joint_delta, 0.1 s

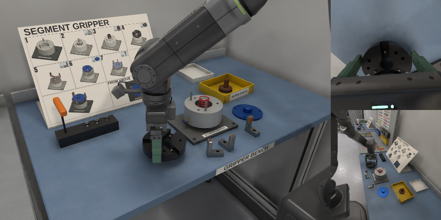R joints -46 38 93 0 49 -13, 429 295 38, 0 0 -100, 86 -51 0, 110. Torso joints 438. Base. Camera -38 579 459, 72 -48 -51, -55 -84 1

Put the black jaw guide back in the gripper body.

R516456490500554485490 B500500500
